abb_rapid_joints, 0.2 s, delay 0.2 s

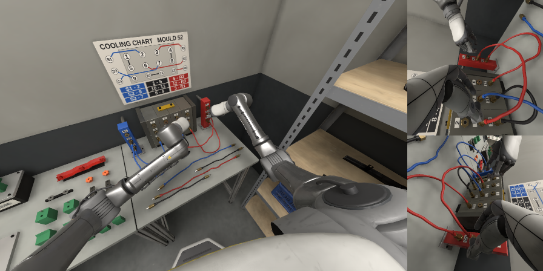R joints 32 28 -2 88 58 -72 -85, 764 -308 166, 63 -6 -77, 9 100 0, 11, tips 17 31 122, 18 70 124, 6 47 80, -11 43 72. L joints 42 12 -55 95 -4 -65 7, 692 -70 184, 61 23 -75, -52 84 -16, 9, tips 17 -33 123, 18 -69 124, 7 -47 80, -11 -44 72. Torso joints 874. Base. Camera 133 -27 713, 65 -22 -73, -32 -95 0
T_ROB_R: MoveAbsJ [31.5,28.0,-2.4,88.3,58.2,-72.3,-84.6], vmax, fine, tool0;
T_ROB_R: g_MoveTo 10.9;
T_ROB_R: Set_thumb [16.5,31.4,122.0];
T_ROB_R: Set_index [18.0,70.4,123.8];
T_ROB_R: Set_middle [6.4,46.7,80.3];
T_ROB_R: Set_ring [-10.7,43.3,71.5];
T_ROB_L: MoveAbsJ [41.8,11.8,-55.2,95.0,-4.3,-64.7,6.9], vmax, fine, tool0;
T_ROB_L: g_MoveTo 9.2;
T_ROB_L: Set_thumb [16.7,-32.6,122.6];
T_ROB_L: Set_index [18.2,-69.3,124.0];
T_ROB_L: Set_middle [6.9,-46.8,80.2];
T_ROB_L: Set_ring [-10.6,-43.5,71.6];
Set_torso [874.4];
Set_base [0.0,0.0,0.0];

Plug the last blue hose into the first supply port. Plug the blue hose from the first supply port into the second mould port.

T_ROB_R: MoveAbsJ [25.2,24.3,-2.1,98.6,41.5,-69.8,-68.2], vmax, fine, tool0;
T_ROB_R: g_MoveTo 11.0;
T_ROB_R: Set_thumb [16.7,31.6,122.0];
T_ROB_R: Set_index [17.3,69.4,123.4];
T_ROB_R: Set_middle [6.2,46.8,80.5];
T_ROB_R: Set_ring [-10.7,43.3,71.6];
T_ROB_L: MoveAbsJ [37.8,12.6,-57.0,102.8,-9.5,-81.1,17.7], vmax, fine, tool0;
T_ROB_L: g_MoveTo 9.7;
T_ROB_L: Set_thumb [16.9,-32.4,122.8];
T_ROB_L: Set_index [18.2,-69.0,124.0];
T_ROB_L: Set_middle [6.8,-46.9,79.8];
T_ROB_L: Set_ring [-10.6,-42.8,71.1];
